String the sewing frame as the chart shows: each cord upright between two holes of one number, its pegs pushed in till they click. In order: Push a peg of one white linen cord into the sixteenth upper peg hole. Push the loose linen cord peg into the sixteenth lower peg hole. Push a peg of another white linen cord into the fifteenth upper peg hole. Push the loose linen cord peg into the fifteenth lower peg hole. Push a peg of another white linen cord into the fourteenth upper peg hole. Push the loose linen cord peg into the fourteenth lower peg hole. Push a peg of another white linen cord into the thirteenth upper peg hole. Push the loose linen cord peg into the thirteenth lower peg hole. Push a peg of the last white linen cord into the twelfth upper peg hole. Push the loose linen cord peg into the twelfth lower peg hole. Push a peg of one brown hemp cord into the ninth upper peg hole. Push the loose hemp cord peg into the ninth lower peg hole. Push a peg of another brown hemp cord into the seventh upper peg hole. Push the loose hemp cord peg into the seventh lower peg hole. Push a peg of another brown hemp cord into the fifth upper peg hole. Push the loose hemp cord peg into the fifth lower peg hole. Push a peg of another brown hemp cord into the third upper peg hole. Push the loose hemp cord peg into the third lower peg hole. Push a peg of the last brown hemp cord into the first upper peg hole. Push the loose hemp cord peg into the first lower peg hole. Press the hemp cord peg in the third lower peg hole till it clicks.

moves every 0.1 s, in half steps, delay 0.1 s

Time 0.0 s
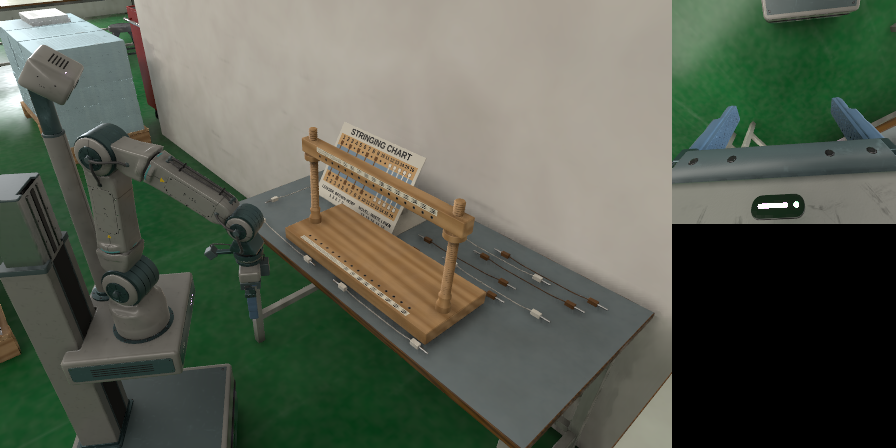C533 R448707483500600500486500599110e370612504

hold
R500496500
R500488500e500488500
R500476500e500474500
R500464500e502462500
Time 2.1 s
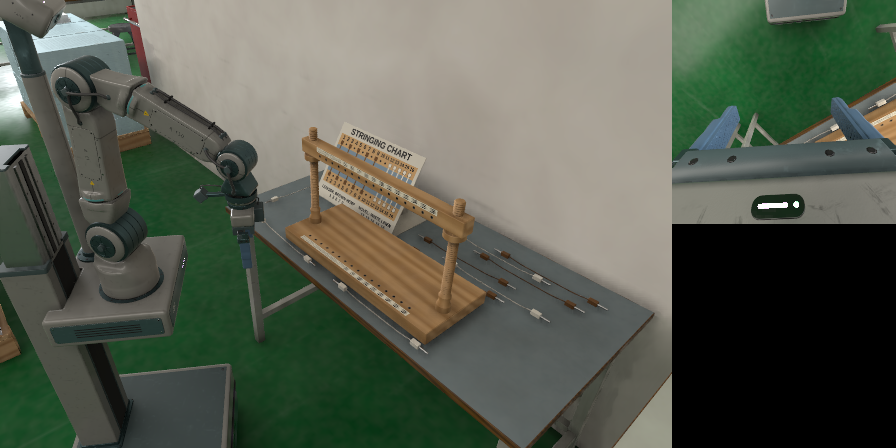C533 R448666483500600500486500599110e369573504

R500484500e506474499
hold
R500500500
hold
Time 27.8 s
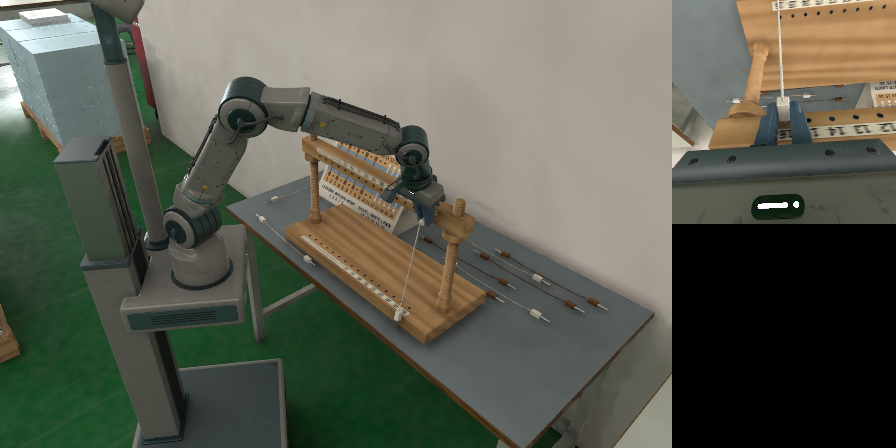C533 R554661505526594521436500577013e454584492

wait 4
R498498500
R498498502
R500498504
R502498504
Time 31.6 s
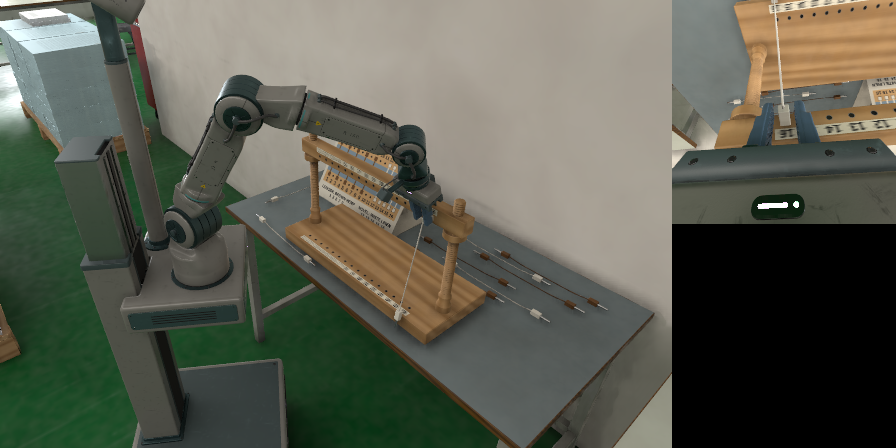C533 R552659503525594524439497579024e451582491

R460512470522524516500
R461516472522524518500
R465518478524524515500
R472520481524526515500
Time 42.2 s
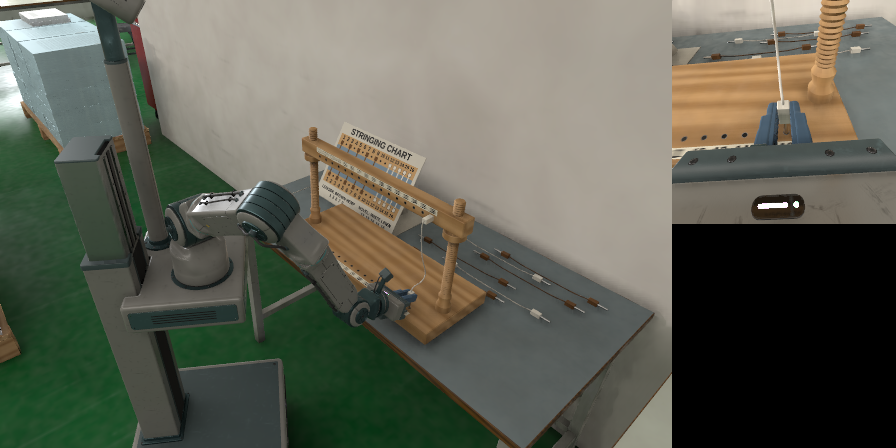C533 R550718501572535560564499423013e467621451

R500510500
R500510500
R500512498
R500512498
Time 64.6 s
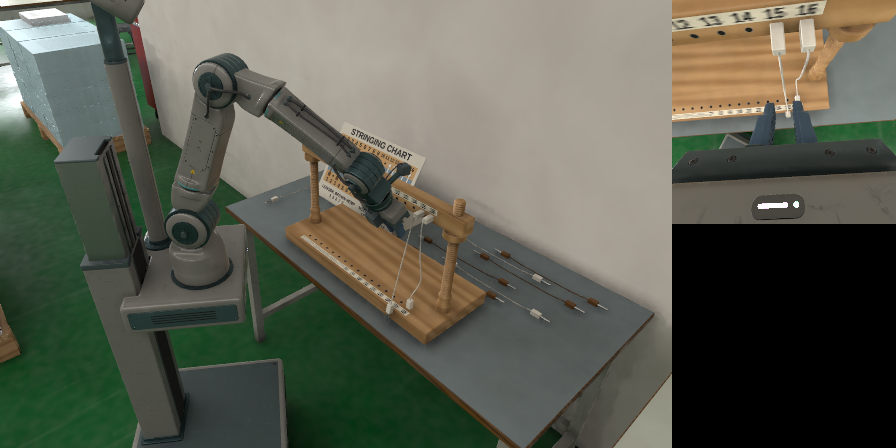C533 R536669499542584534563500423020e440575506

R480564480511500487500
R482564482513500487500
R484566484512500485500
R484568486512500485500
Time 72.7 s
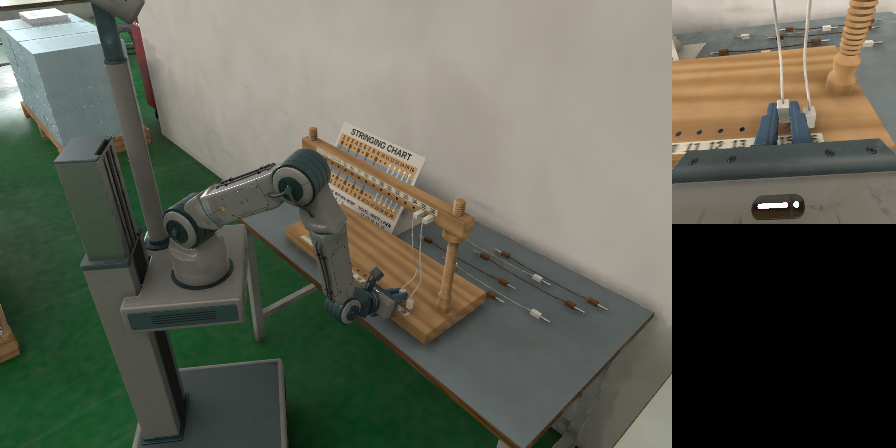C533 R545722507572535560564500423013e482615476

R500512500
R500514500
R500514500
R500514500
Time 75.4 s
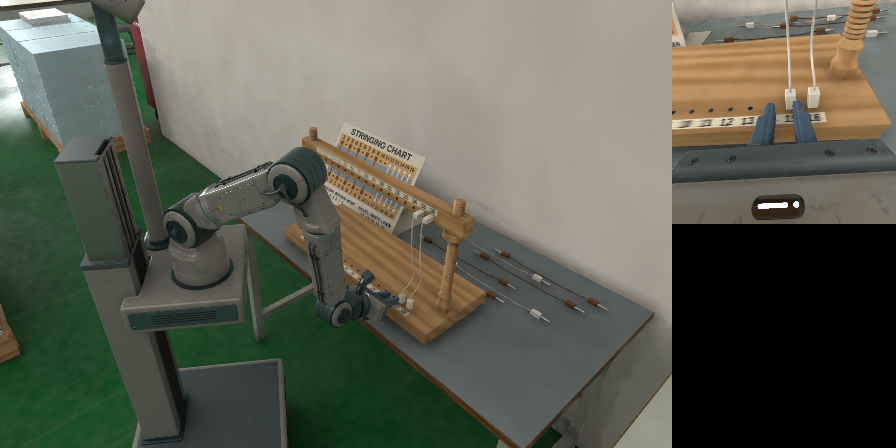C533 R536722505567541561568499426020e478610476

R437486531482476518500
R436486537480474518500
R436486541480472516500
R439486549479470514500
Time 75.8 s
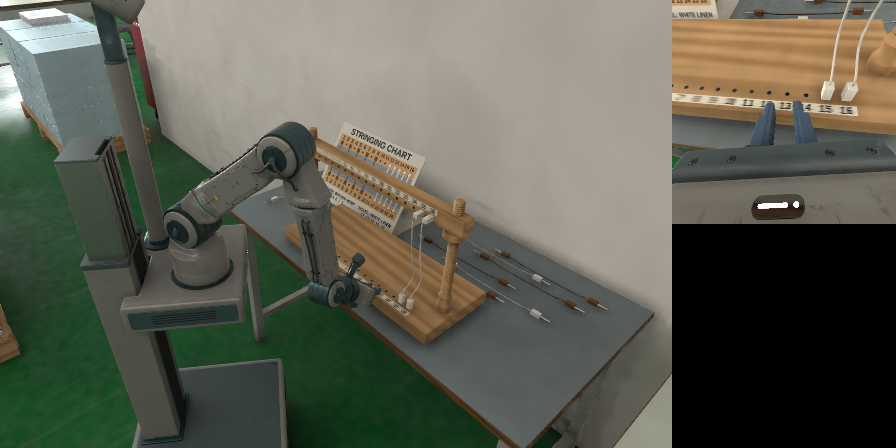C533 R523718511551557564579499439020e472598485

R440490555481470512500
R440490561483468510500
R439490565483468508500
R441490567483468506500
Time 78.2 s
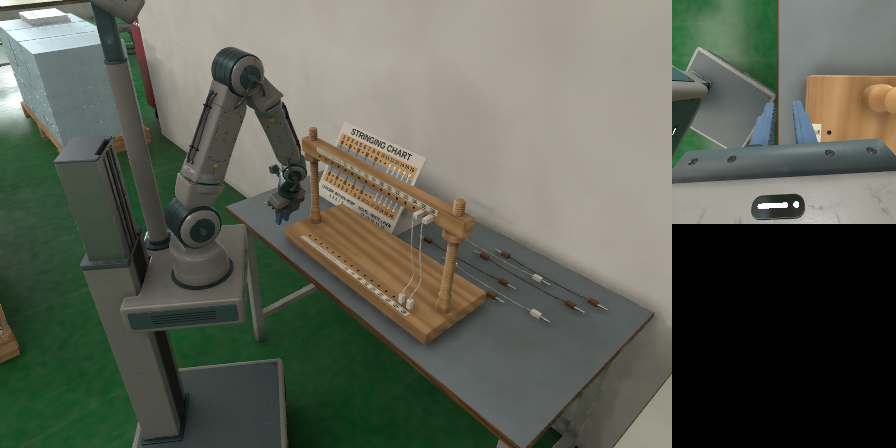C533 R453713588476595522566500575020e442581543

R454506574500462496500
R452504574498462496500
R452504572498464496500
R453504570500464496500
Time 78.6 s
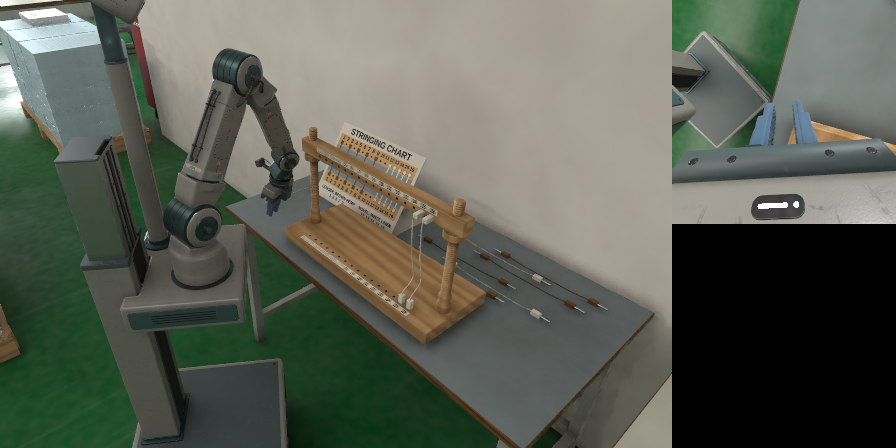C533 R444714601474595514546499589020e439583551

R455504567500462496500
R460504571498462498500
R464506572498464498500
R476508573500464498500
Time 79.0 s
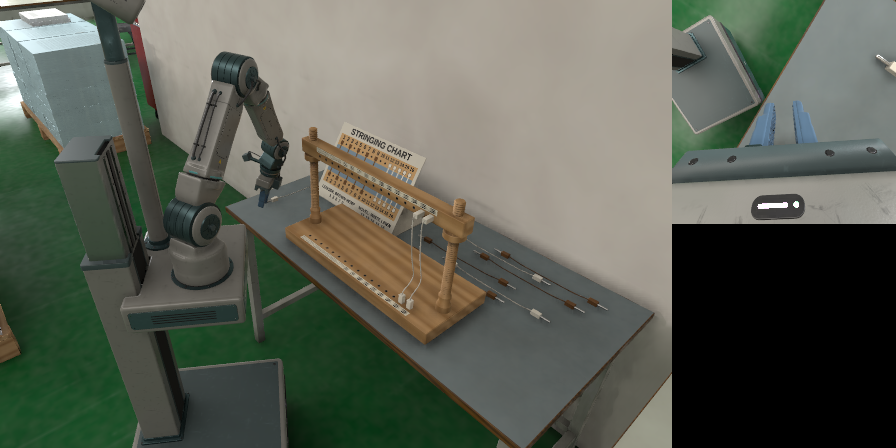C533 R434715616473596506520500598020e436588562

R486510572500464500500
R494512573500462502500
R500516574500462502500
R504518574500464502500
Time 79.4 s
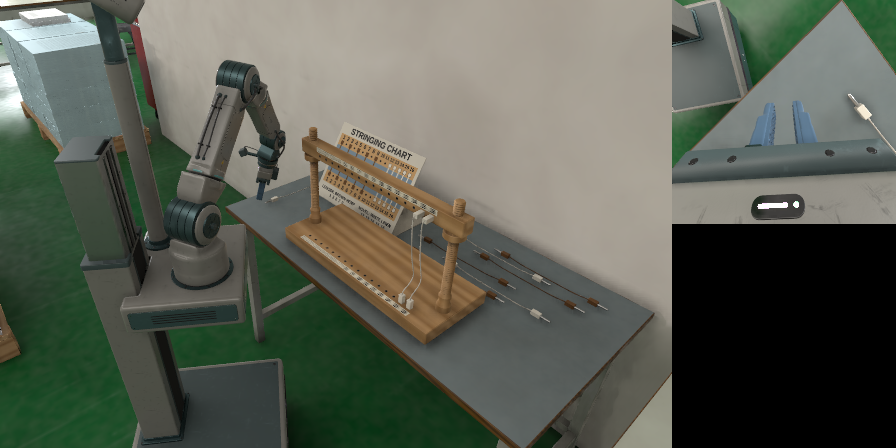C533 R431718634473596497490501599020e436600576

R506518572500464502500
R508516572500464502500
R510516571500464502500
R518516572500464504500
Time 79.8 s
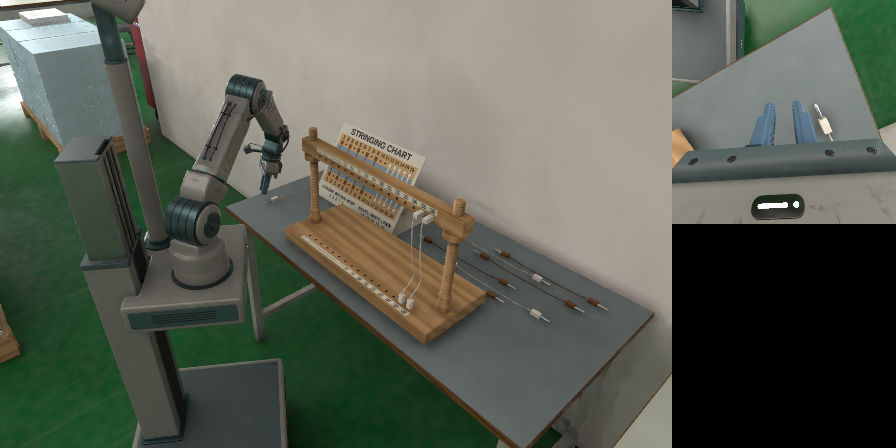C533 R432721647473596490467501594020e437610585

R526518570498464504500
R533520563498468504500
R536518554499474506500
R532514539498482504500
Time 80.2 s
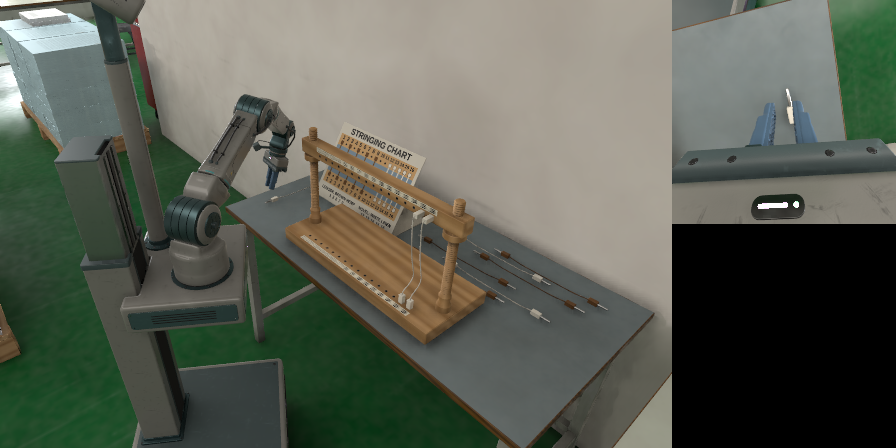C533 R436725661474595482444501583020e439628595

R525510525498488502500
R511504513
hold
hold
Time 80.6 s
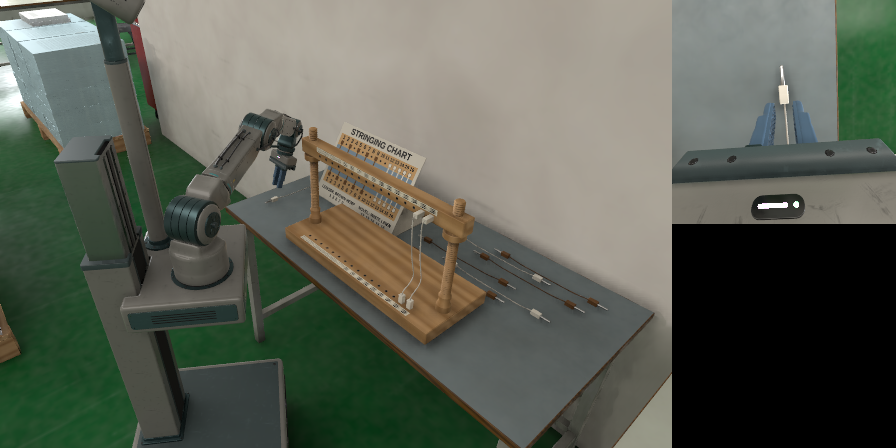C533 R442727668474594478436500577020e440642599

hold
R500504498500500500506
R500510498
R497518494
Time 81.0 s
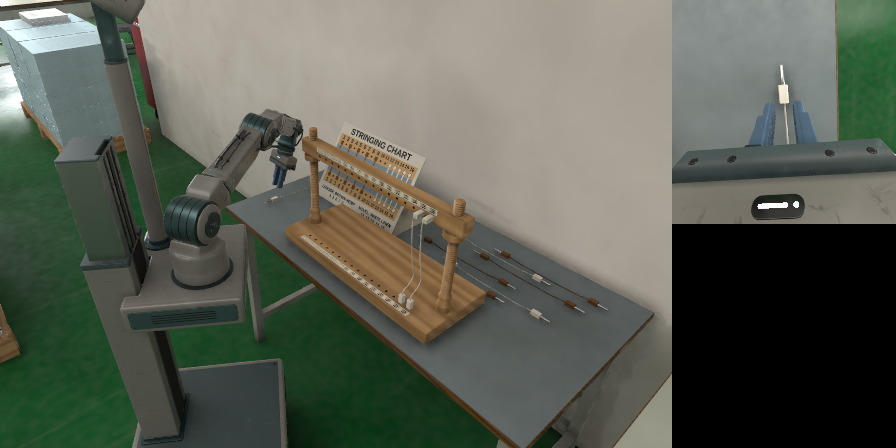C533 R442727668474594478436500577026e440642599

R493528493
R491534491
R491536491502500502500
R491534493
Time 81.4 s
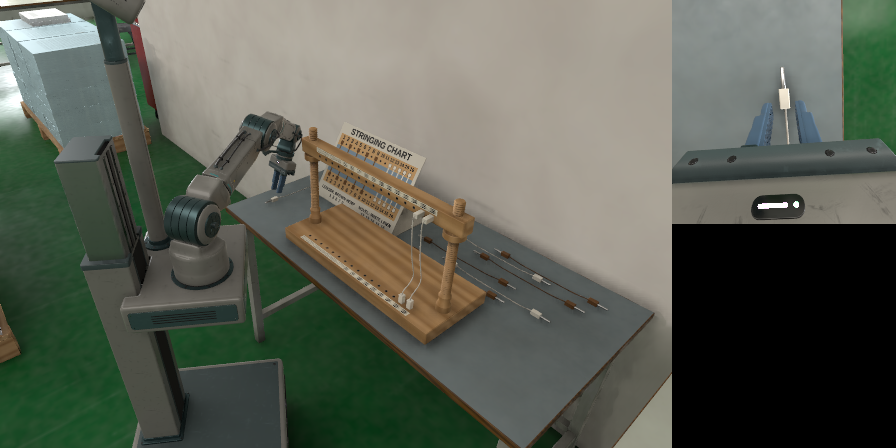C533 R440732666474594478436500577026e440643600

R493532493
R493524495
R496514496
R498506498
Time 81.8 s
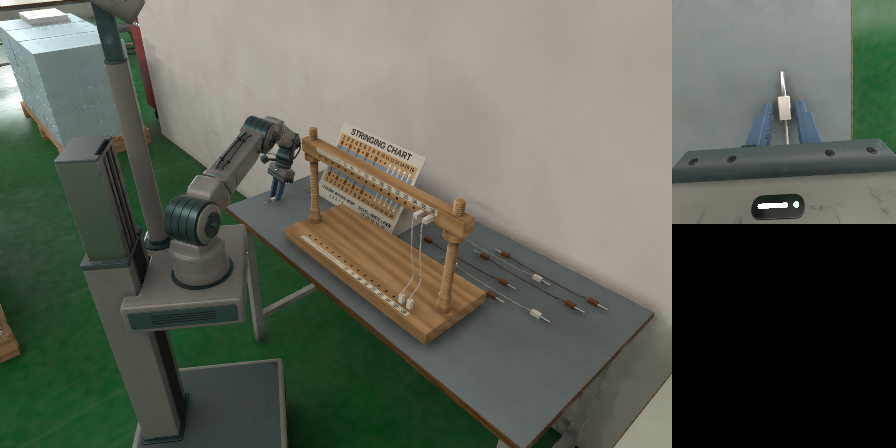C533 R439739665473594479436499577026e440645600

hold
hold
hold
R500498500500500500474
hold
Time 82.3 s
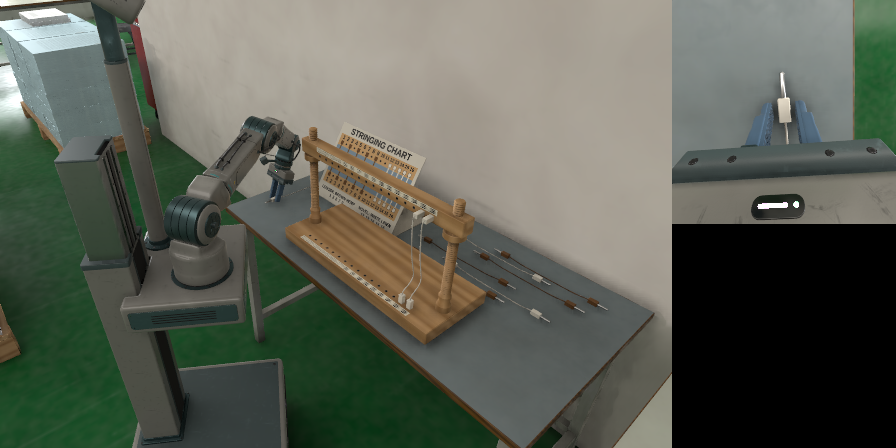C533 R439740665473594479436499577026e440645600

hold
hold
R500500500
hold
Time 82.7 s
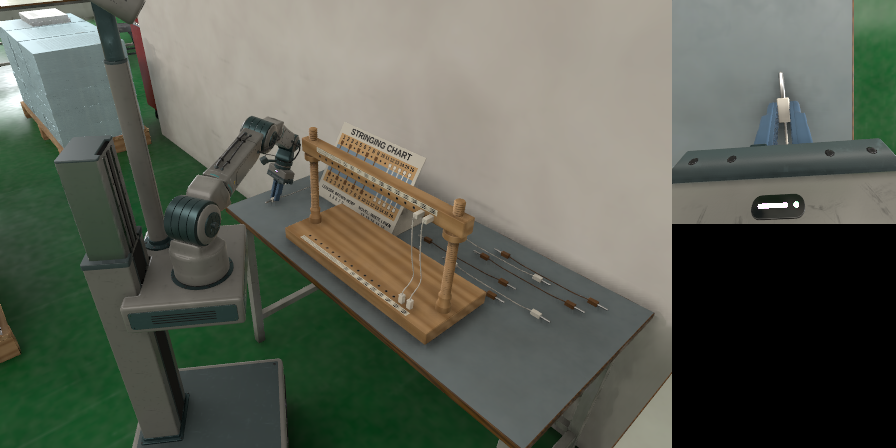C533 R439740665473594479436499577013e440645600

R500498500
R500492498
R498484496500502500500
R498476496
R496466496500502500500
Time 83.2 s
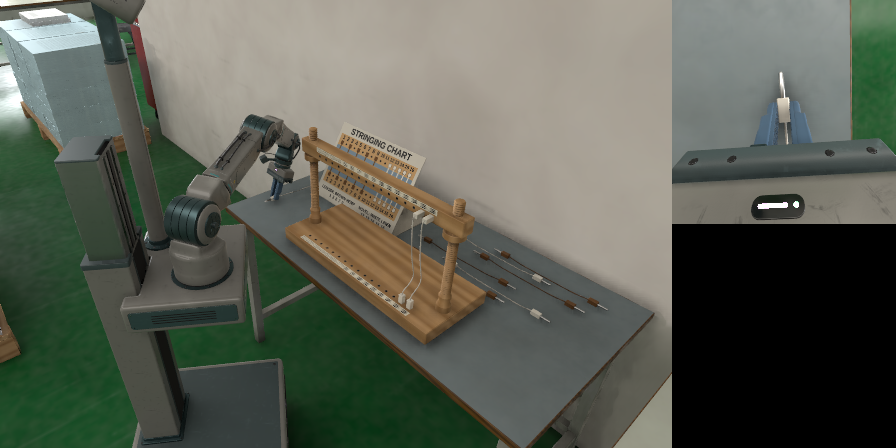C533 R438738664473594479437499577013e440643600

R495458494500502500500
R493448493500504500500
R493440491498506500500
R491430489498508500500
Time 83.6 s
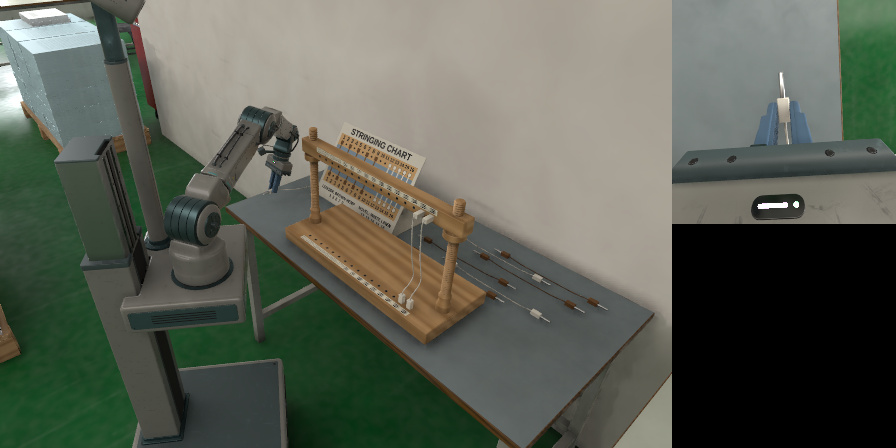C533 R437727663473594480439499579013e440633597

R489422487500508500500
R488416483500510500500
R488410479498514500500
R487408477498518500500
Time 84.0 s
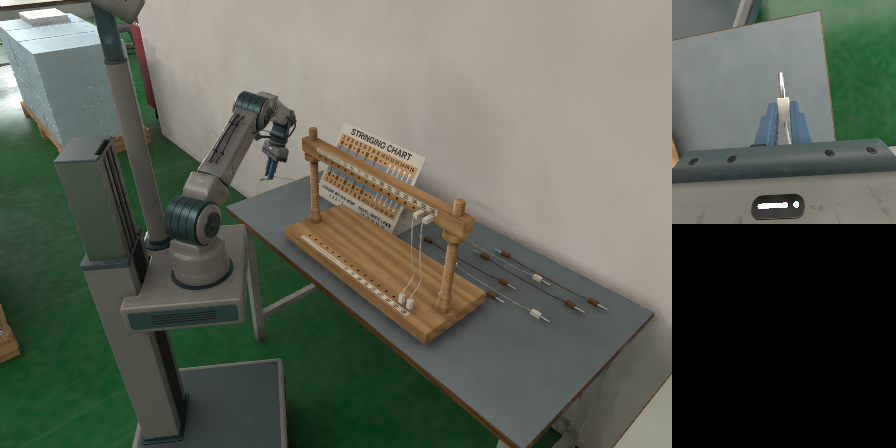C533 R435710660471594481445500584013e438620591

R487410477500520500500
R485412475500522500500
R485414474498526500500
R487416469498528500500
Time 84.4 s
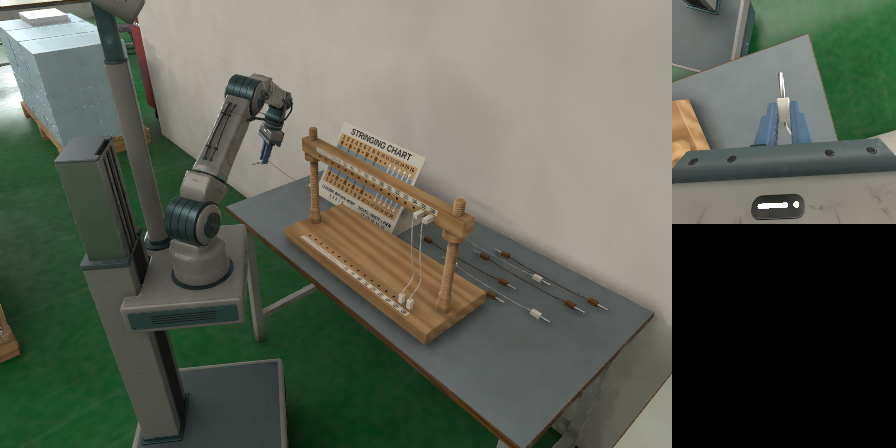C533 R432691655469594486460500592013e436605581

R490420467500530500500
R492424465500532502500
R492428463500534502500
R494434460500536500500
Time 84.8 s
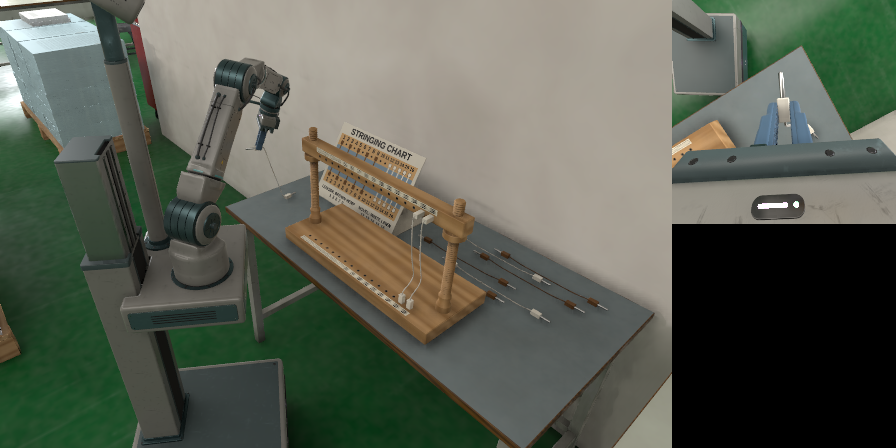C533 R430675647466594494483500598013e432592569

R495440456500538500500
R497448454498538500500
R499454454498536500500
R501460452500536500500
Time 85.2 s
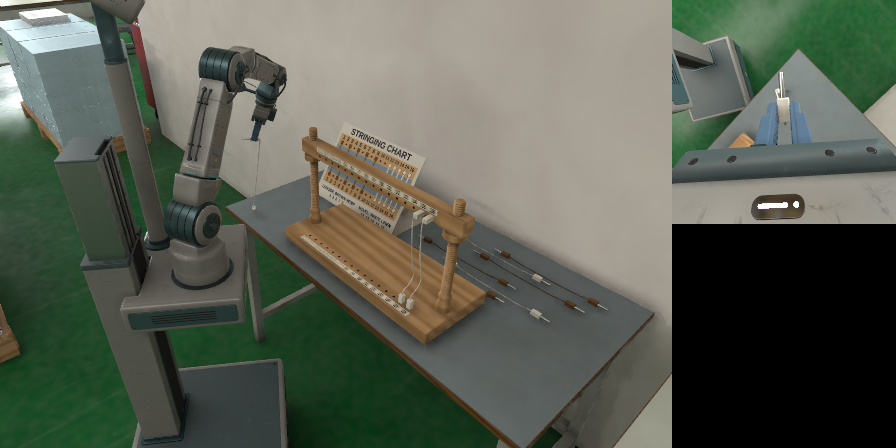C533 R429664638466594503510500600013e427582555

R506466449500538500500
R512472446500536500500
R518478448500536500500
R522482445500536500500
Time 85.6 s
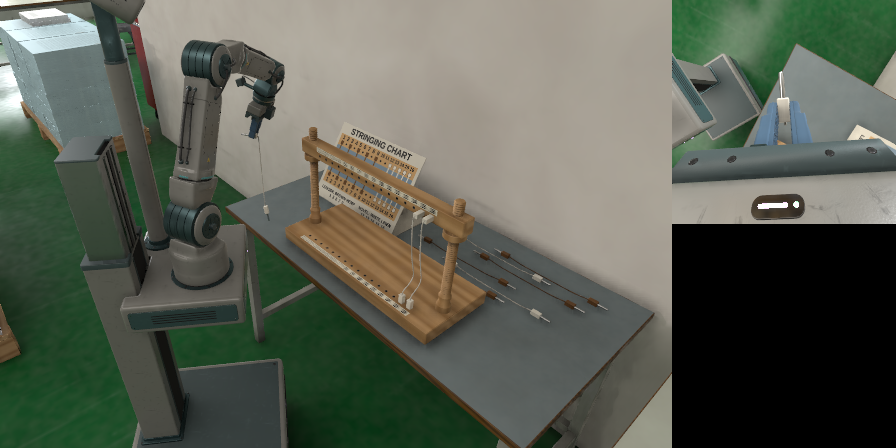C533 R431658627468594513536500593013e422575541

R524484443498538500500
R526488443498538500500
R528490441500536500500
R533490438500536500500
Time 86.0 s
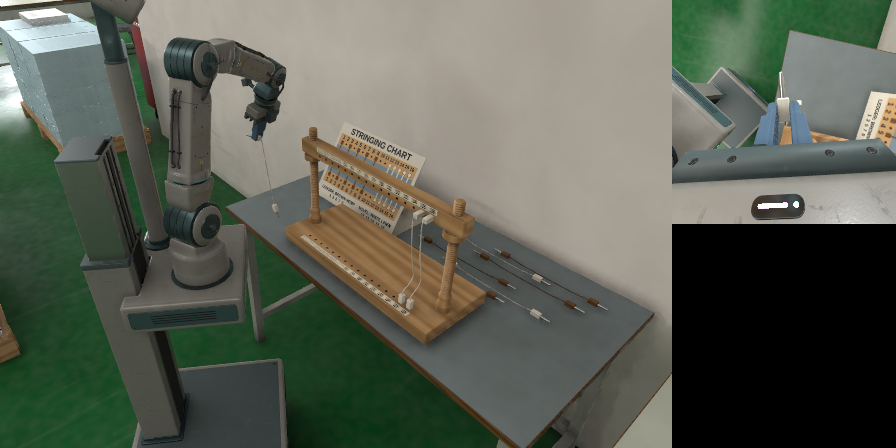C533 R436655617472594520558500582013e419572531

R537490433500536500500
R541494433500538500500
R547496432498538500500
R549498432498536500500
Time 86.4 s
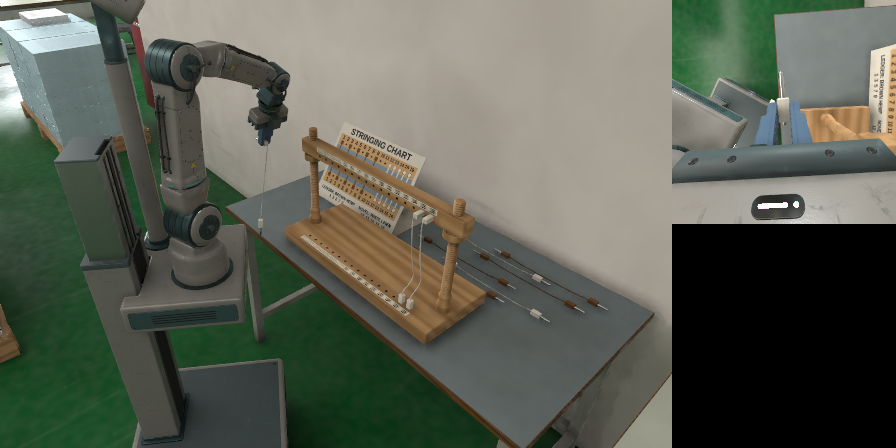C533 R444654603478594527578500563013e413570519

R551500432498536498500
R551500432500536498500
R553498432500536500500
R557500431500536500500
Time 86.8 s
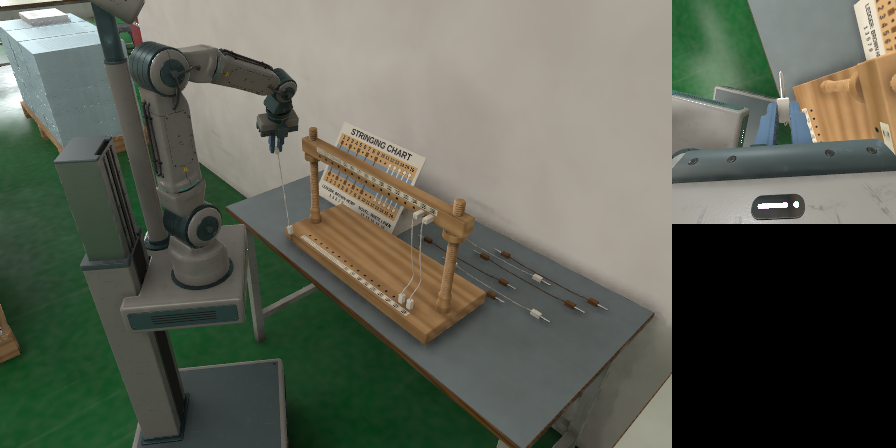C533 R455653589486594532591500541013e408570510

R558500429498534500500
R560500429498534500500
R562502429500534500500
R562502429500534498500
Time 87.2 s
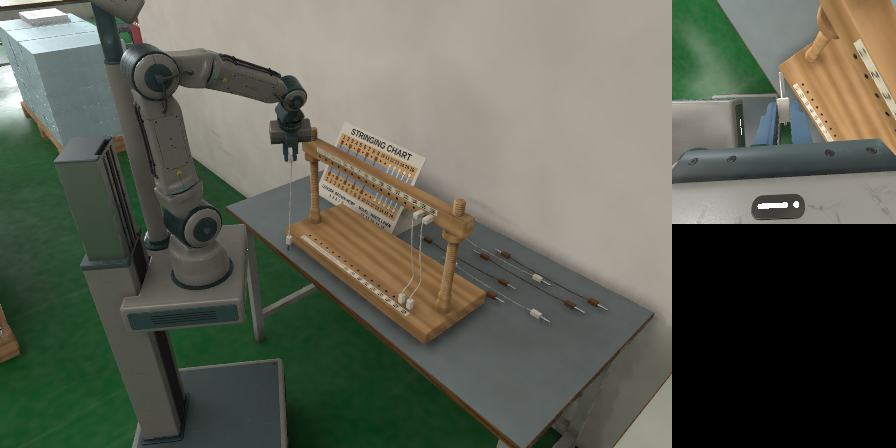C533 R469654572495594534599501513013e404570505

R562498427500534498500e497502488
R562498427498532500500
R566500426498532500500
R566502426500532500500
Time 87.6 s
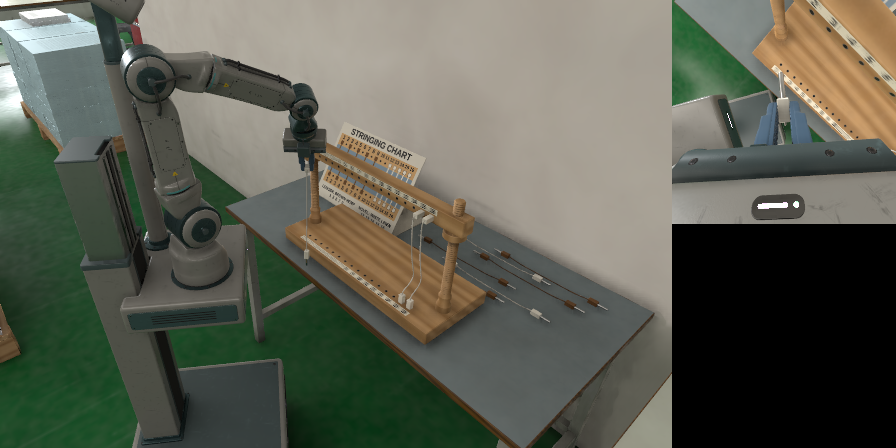C533 R481653559502594534600501492013e403570504

R566504428500532498500
R566504428500532498500
R566504428498534500500
R564502426498534500500
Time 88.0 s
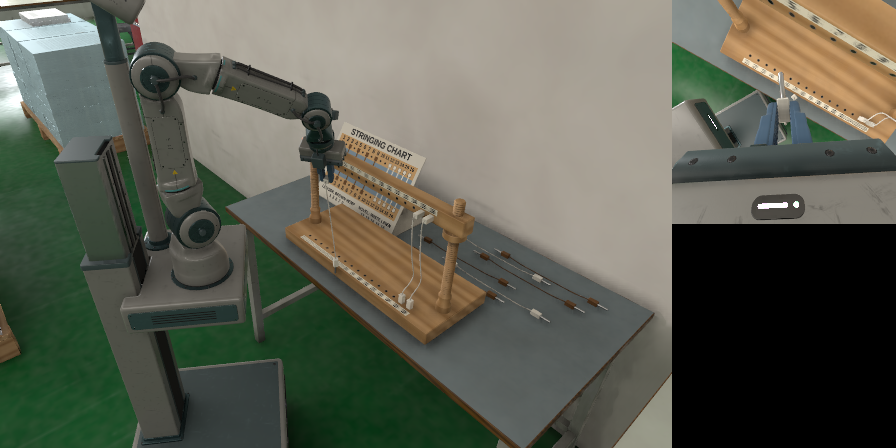C533 R497654542511594532594500466013e409570507

R564502426500532500500
R562502427500530500500
R562504429500530498500
R559504433500528498500
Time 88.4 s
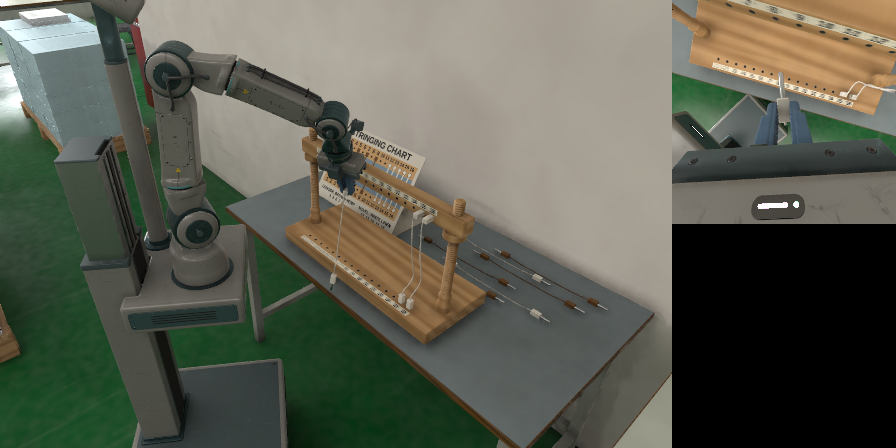C533 R509655528517594530585501448013e414570510

R555506435498526500500
R554508442498524500500
R551510450500522498500
R545510457500518498500
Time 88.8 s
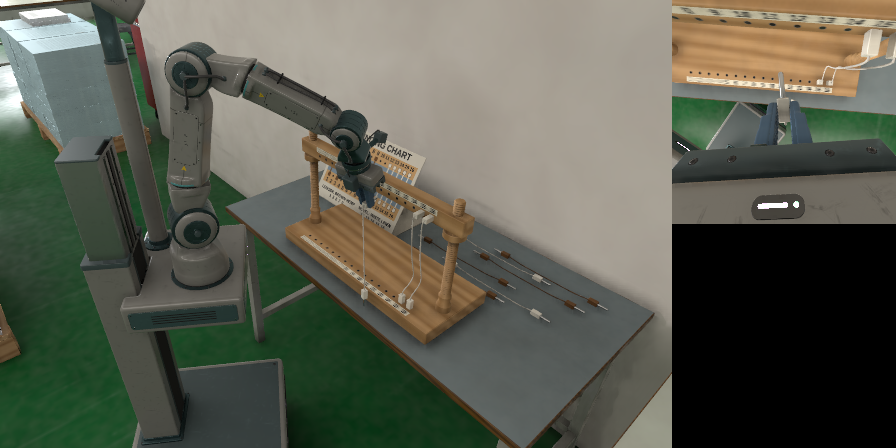C533 R520656515522594525574500433013e424571513

R542510465500516500500
R539510473500512500500
R534510482500510500500
R529510489500508498500
